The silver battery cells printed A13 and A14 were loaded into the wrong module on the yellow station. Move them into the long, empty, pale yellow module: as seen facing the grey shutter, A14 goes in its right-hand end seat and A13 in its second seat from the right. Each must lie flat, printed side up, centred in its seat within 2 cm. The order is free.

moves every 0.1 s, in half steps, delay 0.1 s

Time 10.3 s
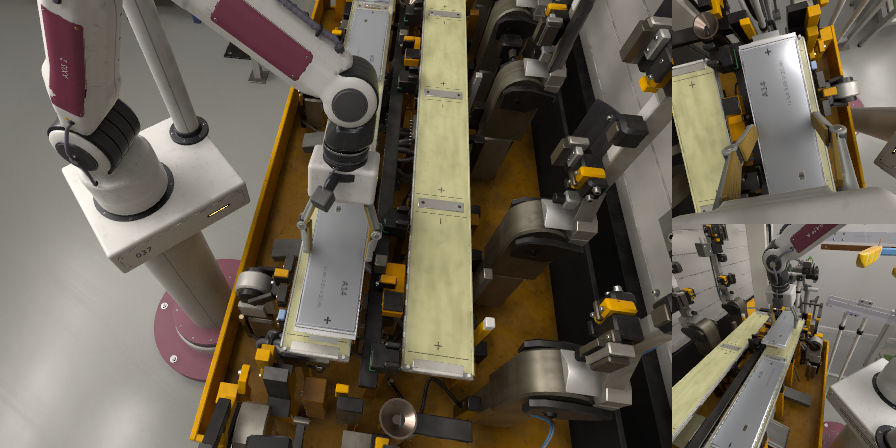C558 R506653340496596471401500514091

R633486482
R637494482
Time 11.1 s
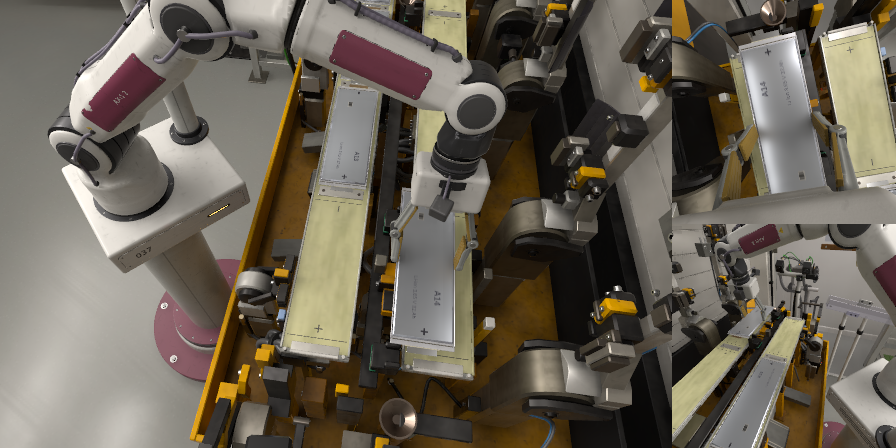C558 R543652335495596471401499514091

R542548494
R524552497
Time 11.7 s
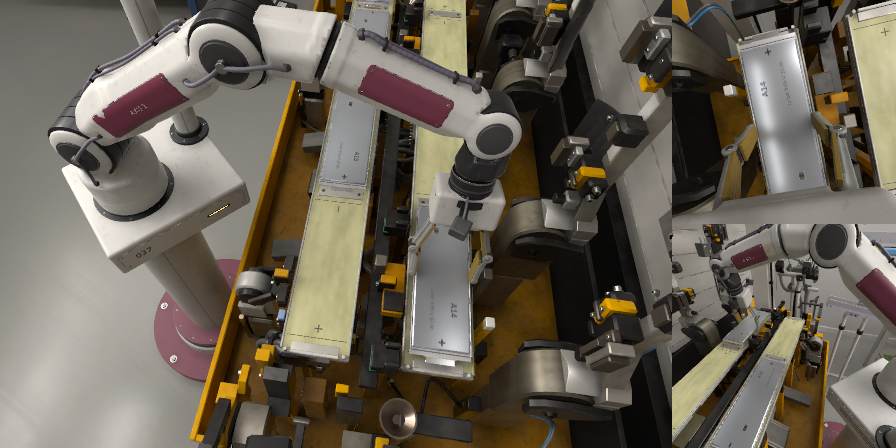C558 R550663334496596471401500514091

hold
hold
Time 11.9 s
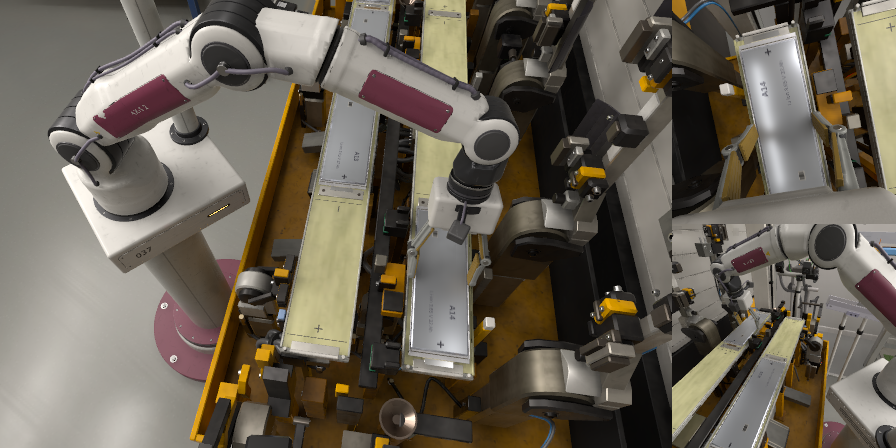C558 R550665334496596471401500514091

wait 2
R500502500500500500516
hold
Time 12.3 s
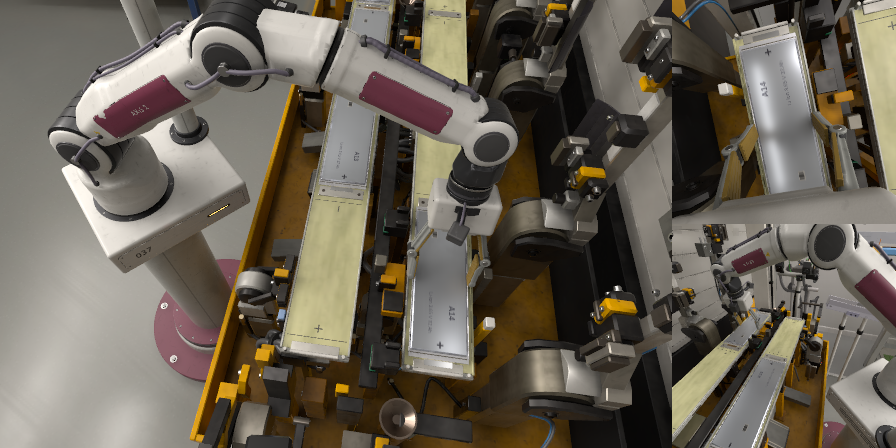C558 R550665334496596471401500514091

hold
hold
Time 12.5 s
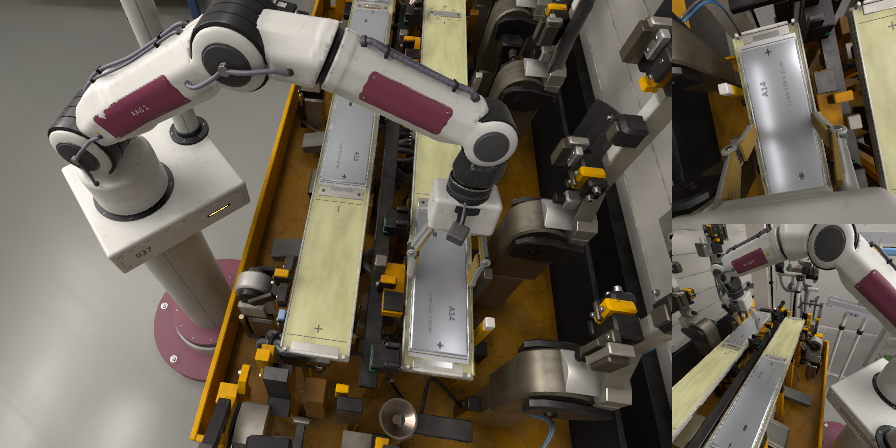C558 R550665334496596471401500514099

hold
hold
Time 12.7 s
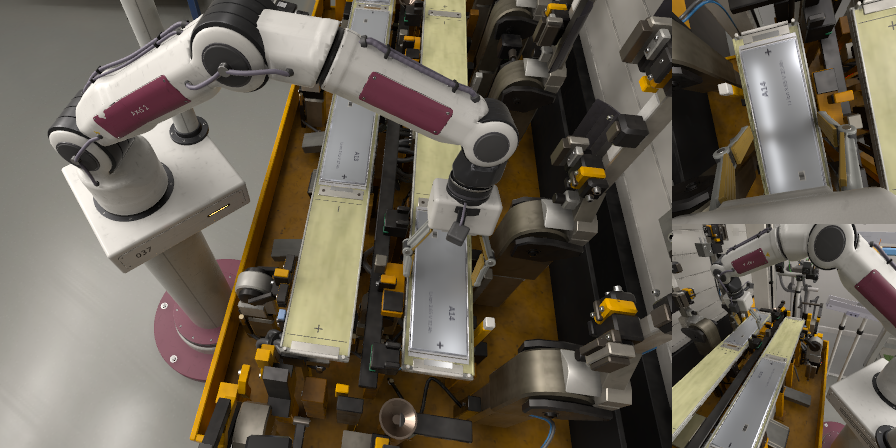C558 R550666334496596471401500514108

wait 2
R500482500
R498462502
R495438512
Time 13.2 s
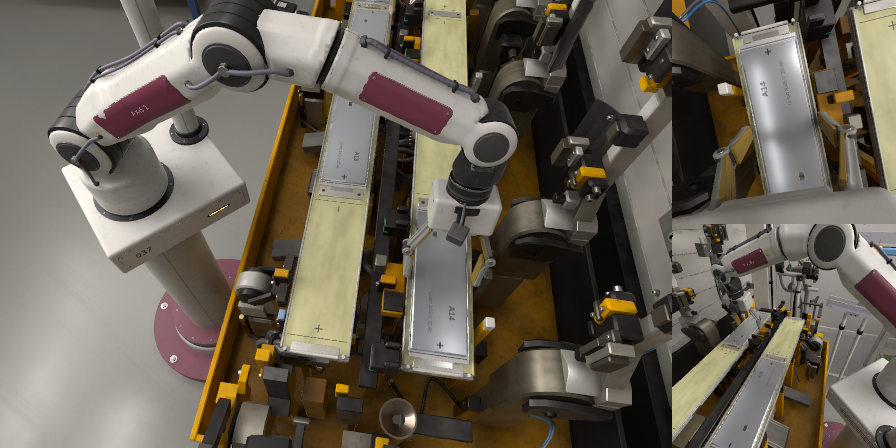C558 R550665334496596471401500514108

R487424529
R475432557
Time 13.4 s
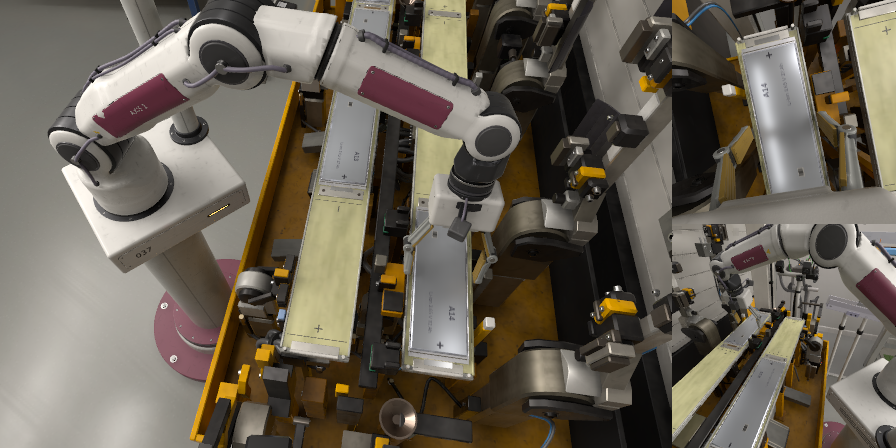C558 R550662335496596471401500514108

R460448586
R449470611
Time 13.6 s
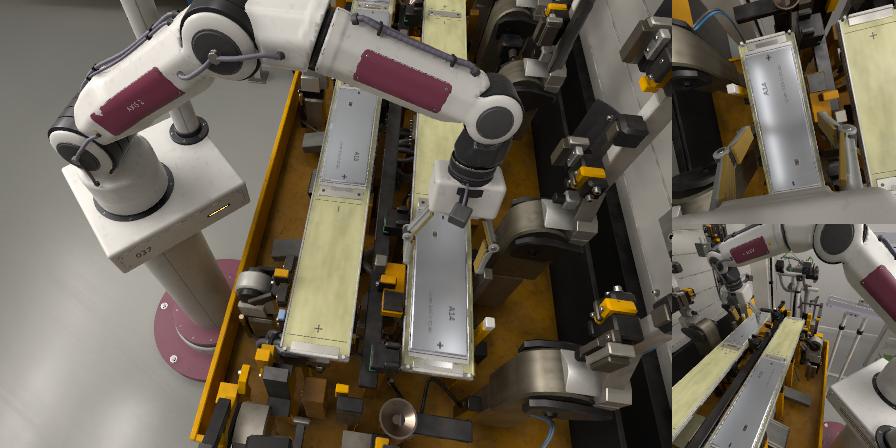C558 R549656337496596471401500514108

R442484625
R438494633
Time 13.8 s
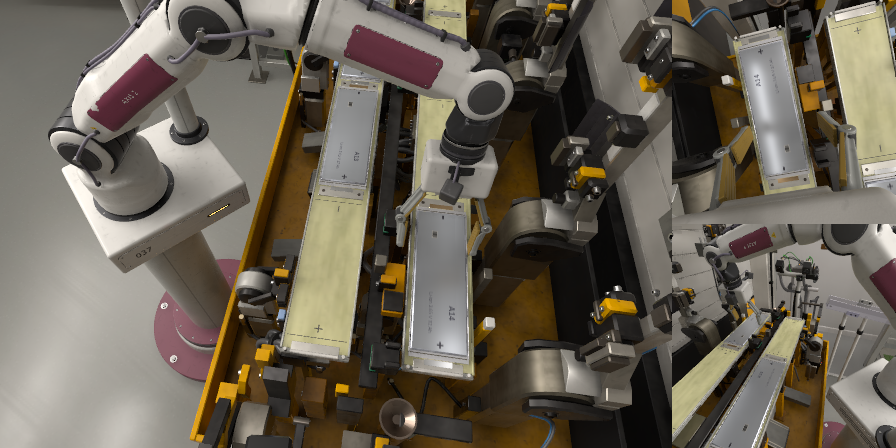C558 R545653345496595470401500514108

R436498637498500502500
R436500637
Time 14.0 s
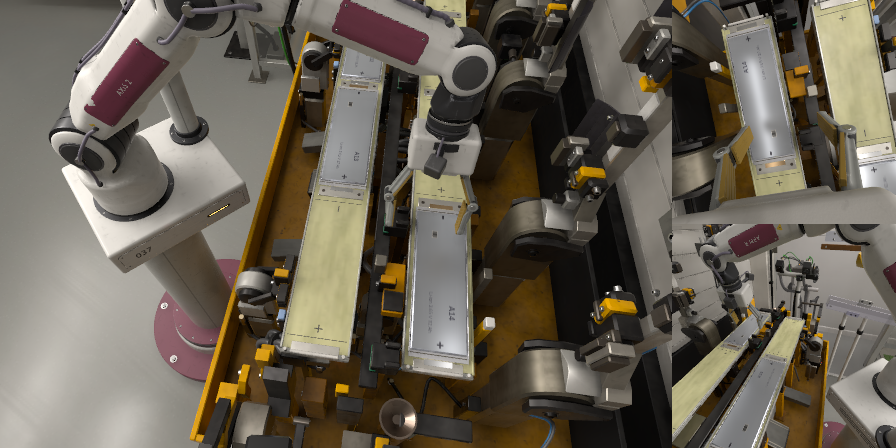C558 R541652355496595470401500514108

R436500637
R436500637
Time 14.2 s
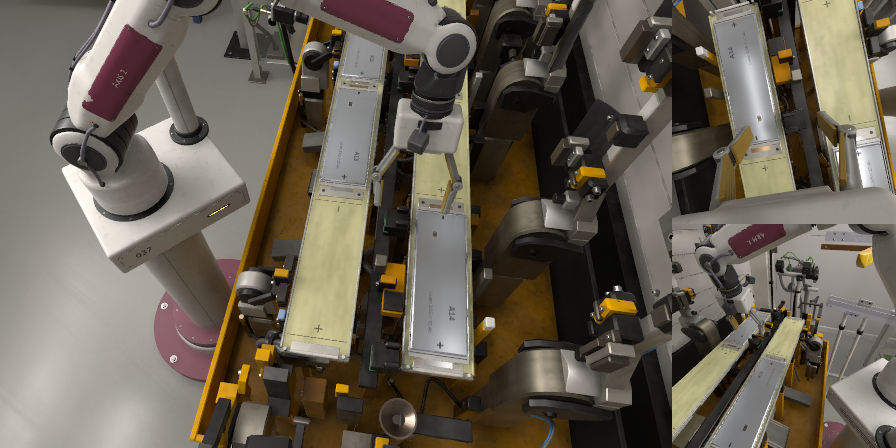C558 R536652365496595469401500513108

R436500637500500500500
R436500639
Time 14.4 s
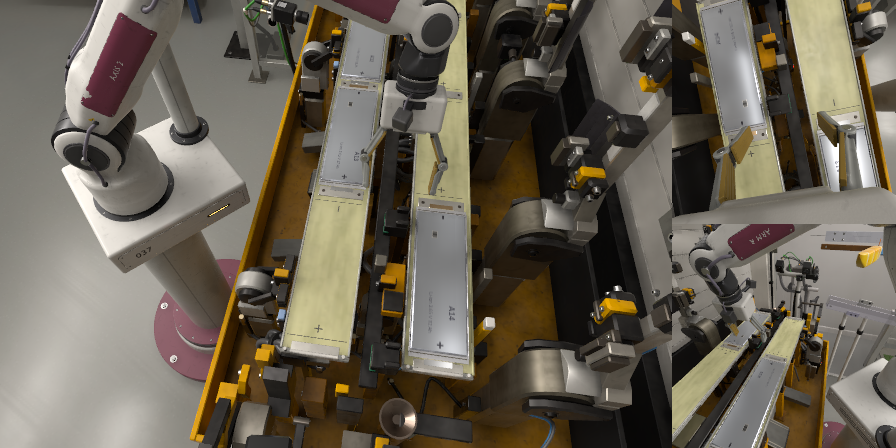C558 R531652376496595469401500513108

R436500637498500500500
R436500637
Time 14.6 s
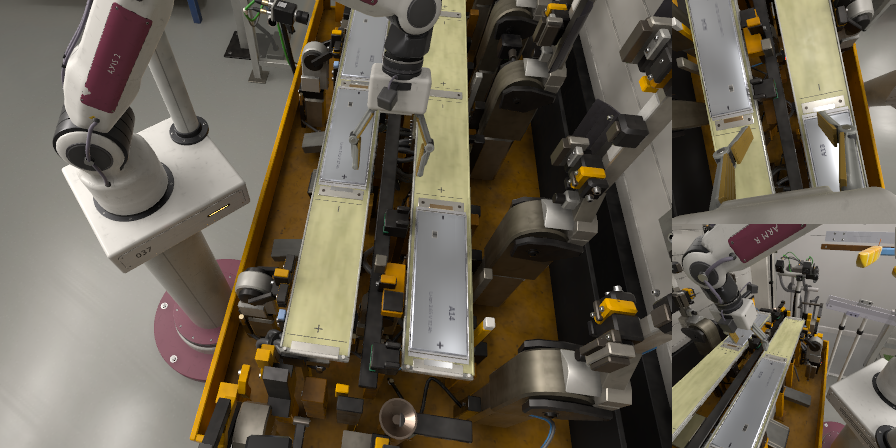C558 R526652386497595469401501513108

R436502637
R440514631500500502500
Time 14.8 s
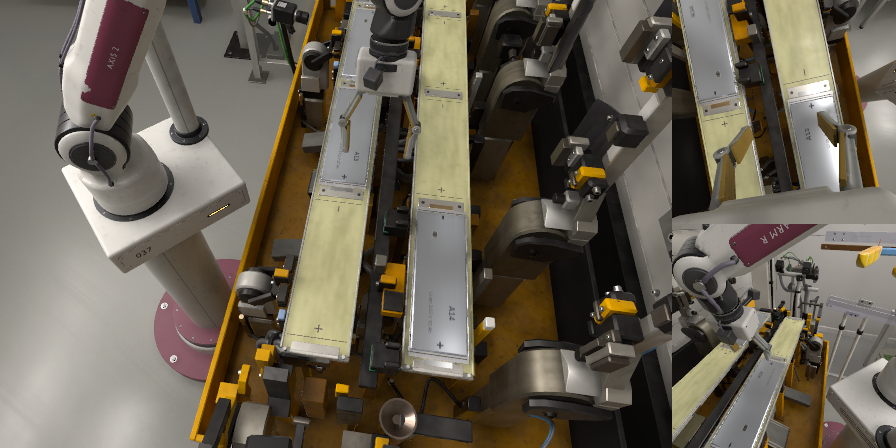C558 R522652396497595468401501513108

R446528619
R458540590
